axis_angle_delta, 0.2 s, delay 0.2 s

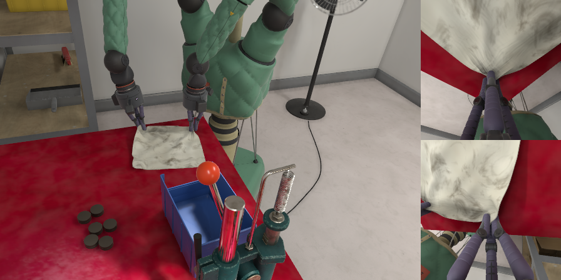R 521 -114 742, -3 30 -95, 93 -35 -14, 4. L 416 35 732, 5 -1 -100, 35 -94 2, 7. Camera 1326 480 1442, -74 -30 -60, -42 90 7

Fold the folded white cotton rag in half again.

right position: 0.0 0.1 0.6; rotation: 0.03 -0.39 0.92 1.1; gripper: 0.2
left position: -0.2 0.1 0.6; rotation: 0.04 0.02 1.00 0.5; gripper: 0.5
